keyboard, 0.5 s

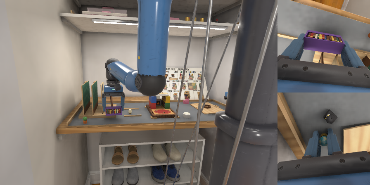R 596 307 879, 0 100 0, -99 0 -13, 20. L -128 256 739, -1 100 0, -98 -1 -21, 83. Base. Camera 328, 1 22 98, 100 -2 0

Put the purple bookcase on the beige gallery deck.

R> x4 L> d59 r52 w32 i3 e1 j1 x5
